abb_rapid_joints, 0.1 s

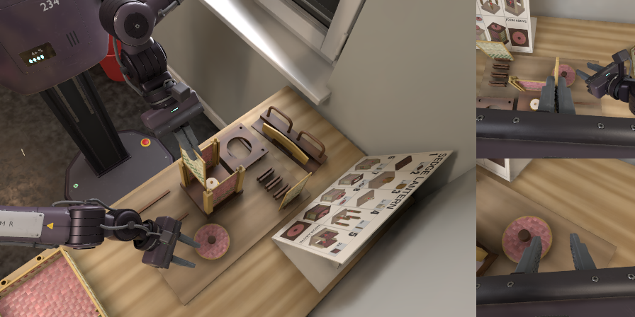R joints 68 33 -92 87 -26 -22 -93, 623 -8 85, 56 43 -70, 61 -79 0, 39. L joints 121 35 -104 127 -79 -20 1, 501 102 320, 67 0 -74, 0 -100 0, 3. Torso joints 743. Base. Camera 786 -75 943, -31 34 -89, 64 76 7
T_ROB_R: MoveAbsJ [67.7,32.6,-92.4,86.6,-25.7,-22.5,-93.4], vmax, fine, tool0;
T_ROB_R: g_MoveTo 39.1;
T_ROB_L: MoveAbsJ [121.1,35.0,-103.9,127.2,-79.3,-19.8,1.2], vmax, fine, tool0;
T_ROB_L: g_MoveTo 2.6;
Set_torso [742.7];
Set_base [0.0,0.0,0.0];

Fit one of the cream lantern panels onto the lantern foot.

T_ROB_L: MoveAbsJ [121.9,34.8,-105.6,127.3,-77.9,-20.0,1.4], vmax, fine, tool0;
T_ROB_L: g_MoveTo 0.0;
